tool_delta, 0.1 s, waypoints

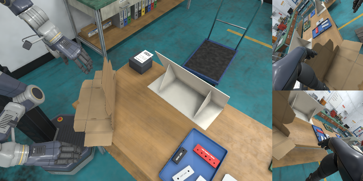R -271 664 211, 25 97 6, 94 -26 22, 96, tips 15 -12 123, 22 106 124, 4 107 125, -13 107 122, -28 104 102. L -269 551 564, 5 100 8, -89 1 46, 96, tips 15 12 123, 21 -106 124, 4 -106 126, -13 -107 122, -28 -104 102. Base. Camera 1708, 0 79 61, 100 0 0

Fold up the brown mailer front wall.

R500500501500500500500t500500500i500500500m500500500r500500500l500500500 L495504505500499509499t500500500i500500500m500500500r500500500l500499500 B500500500
